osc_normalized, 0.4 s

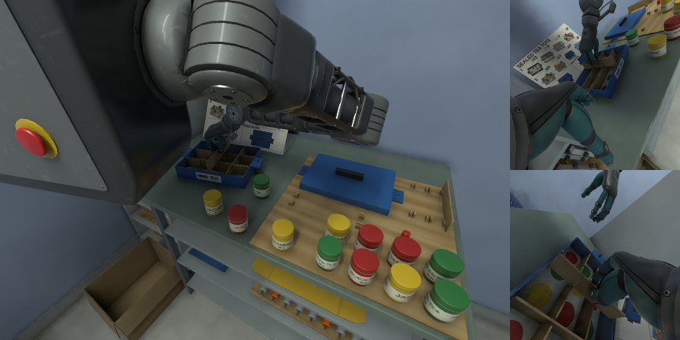R 447 -4 79, 26 7 -96, 4 100 8, 0, tips 14 41 123, 24 53 124, 5 53 125, -10 43 56. L 303 246 114, 0 0 -100, -71 71 0, 96, tips 15 12 123, 21 -106 124, 4 -106 125, -13 -107 122. Base. Camera -242 -350 532, 77 23 -59, 26 -97 -5

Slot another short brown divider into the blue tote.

[0.002, -0.001, -0.020, 0.000, 0.000, 0.000, 0.99, 0.000, 0.000, 0.000, 0.000, 0.000, 0.000, 0.000, 0.000, 0.000, 0.000, 0.000, 0.000, 0.000, 0.000, 0.000, 0.000, 0.000, 0.000, -1.00, 0.000, 0.000, 0.000, 0.000, 0.000, 0.000, 0.000, 0.000, 0.000, 0.000, 0.000, 0.000, 0.000, 0.000, 0.000]
